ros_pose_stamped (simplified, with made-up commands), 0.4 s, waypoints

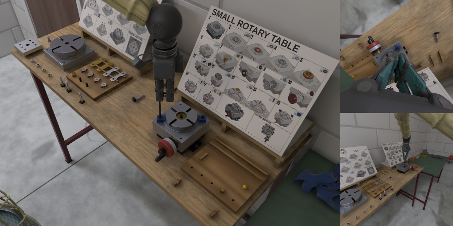R 678 -502 1046, 0 0 -100, 78 62 0, 4. Base. Camera 181 -946 1650, 53 45 -71, 65 -76 0
pose: {position: {x: 0.6785, y: -0.5019, z: 1.0460}, orientation: {x: -0.436, y: -0.900, z: -0.001, w: 0.001}}
gripper: {position: 0.0040}
base: {forward: 0.0000, left: 0.0000, turn_left: 0.000}

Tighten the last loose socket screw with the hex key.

pose: {position: {x: 0.6803, y: -0.4998, z: 1.0463}, orientation: {x: -0.361, y: -0.932, z: -0.001, w: 0.002}}
gripper: {position: 0.0000}
